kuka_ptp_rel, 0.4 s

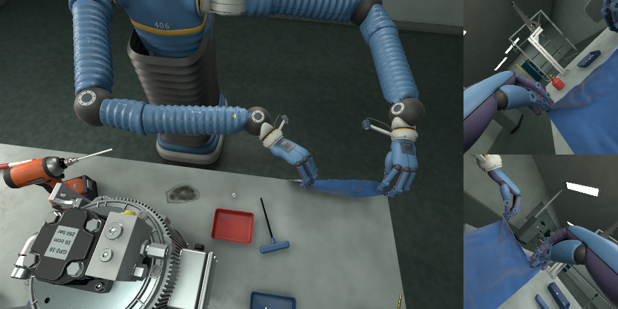R joints 91 -14 -91 83 5 -48 80, 643 576 140, 43 51 -75, 48 58 66, 0, tips 14 37 144, 20 47 143, 6 47 144, -10 42 137. L joints 125 105 -116 99 110 -20 -28, 643 802 140, 57 -5 -82, -82 7 -57, 0, tips 13 -39 143, 27 -41 142, 5 -48 144, -11 -42 137. Torso joints 203. Camera 955 380 837, -46 -5 -88, -13 99 1

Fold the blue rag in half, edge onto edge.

R: PTP_REL {A1 -1.45, A2 -0.61, A3 -0.11, A4 -8.63, A5 -0.64, A6 7.77, A7 0.59}
L: PTP_REL {A1 2.97, A2 -7.77, A3 -8.50, A4 -6.78, A5 8.93, A6 4.94, A7 -6.11}
SET_torso({t1 -1.3})
